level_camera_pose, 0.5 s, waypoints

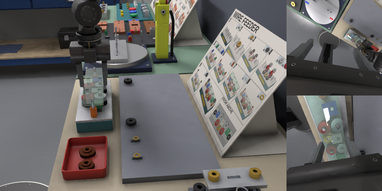R -155 403 855, 0 100 0, 99 0 11, 57. L -175 57 1118, 0 100 0, 38 0 -93, 110. Camera 504, -1 47 88, 100 2 0
R461601464500600500599500511057 L456514529500600500538500407110

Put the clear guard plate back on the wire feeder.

R461603464500600500599500511052
